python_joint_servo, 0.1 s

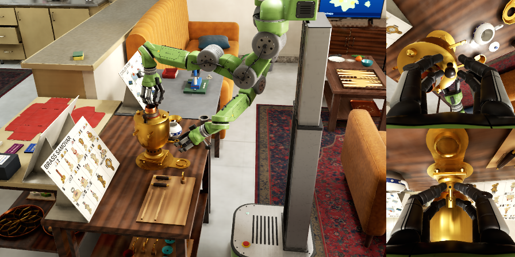R joints -62 2 27 52 102 82 153, 494 141 113, 78 -12 -61, 15 99 0, 13, tips 19 -14 147, 18 14 147, -18 16 147, -18 -15 147. L joints -16 30 66 0 40 -119 115, 634 45 289, -3 1 -100, -52 -86 1, 28, tips 18 21 146, 18 -22 146, -18 -21 146, -18 22 146. Torso joints 823. Base. Camera 161 1730 1111, 14 -86 -49, -99 -15 -2
right.servo_j([-1.083, 0.037, 0.479, 0.901, 1.783, 1.429, 2.663])
right.gripper.move(0.013)
right.move_thumb(0.019, -0.014, 0.147)
right.move_index(0.018, 0.014, 0.147)
right.move_middle(-0.018, 0.016, 0.147)
right.move_ring(-0.018, -0.015, 0.147)
left.servo_j([-0.283, 0.524, 1.143, 0.007, 0.696, -2.071, 2.011])
left.gripper.move(0.028)
left.move_thumb(0.018, 0.021, 0.146)
left.move_index(0.018, -0.022, 0.146)
left.move_middle(-0.018, -0.021, 0.146)
left.move_ring(-0.018, 0.022, 0.146)
torso.move(0.823)
base.move(0.000, 0.000, 0.000)

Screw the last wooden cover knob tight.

right.servo_j([-1.089, 0.034, 0.481, 0.903, 1.778, 1.435, 2.663])
right.move_index(0.018, 0.015, 0.147)
right.move_middle(-0.018, -0.020, 0.126)
right.move_ring(-0.018, 0.020, 0.126)
left.servo_j([-0.282, 0.506, 1.142, 0.016, 0.686, -2.056, 2.041])
left.gripper.move(0.019)
left.move_thumb(0.018, 0.017, 0.146)
left.move_index(0.018, -0.017, 0.146)
left.move_middle(-0.018, -0.019, 0.146)
left.move_ring(-0.018, 0.017, 0.146)
